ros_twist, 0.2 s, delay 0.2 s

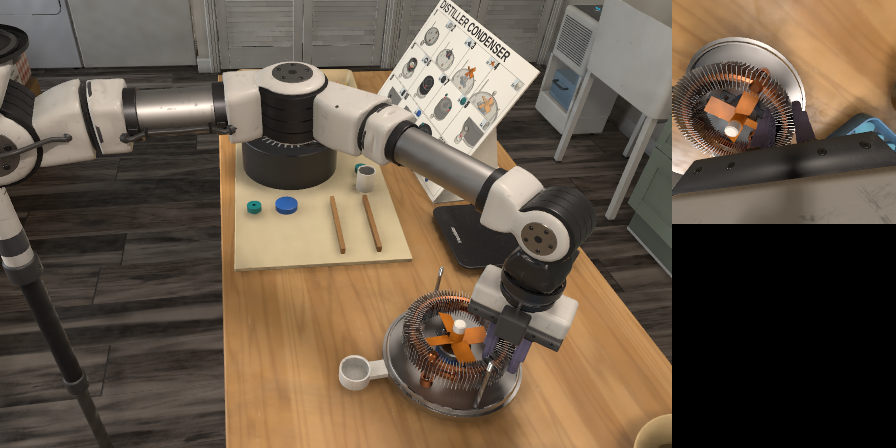R 856 -207 62, 0 0 -100, 77 -63 0, 24. Base. Camera 560 -615 632, 12 77 -63, 99 -12 5

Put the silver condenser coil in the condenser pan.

twist: {linear: {x: -0.001, y: 0.002, z: -0.021}, angular: {x: 0.00, y: 0.00, z: 0.00}}
gripper: {position: 0.001}
cmd_vel: {linear: {x: 0.000, y: 0.000}, angular: {z: 0.00}}
